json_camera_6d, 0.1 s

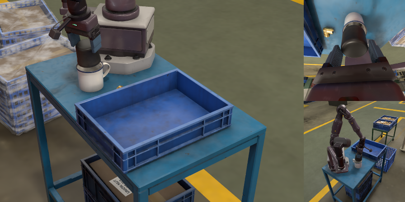R -206 -179 1416, 8 73 68, -86 -29 41, 71. Camera 791, 0 -84 -55
{"arm": {"position": [-0.206, -0.179, 1.416], "rotation": [-0.496, 0.622, -0.606, -0.865, -0.288, 0.412], "gripper": 0.071}}

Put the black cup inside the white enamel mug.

{"arm": {"position": [-0.209, -0.176, 1.424], "rotation": [-0.525, 0.616, -0.587, -0.847, -0.309, 0.433], "gripper": 0.059}}
